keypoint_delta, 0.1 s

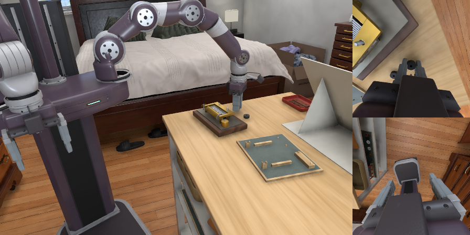R -333 320 486, 0 100 0, -81 0 -58, 94. L 236 478 1010, -1 100 0, 49 0 87, 23. Base. Camera 505, -3 45 89, 100 7 0

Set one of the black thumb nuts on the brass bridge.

R500500500 L500492500494500490505500509 B500500500
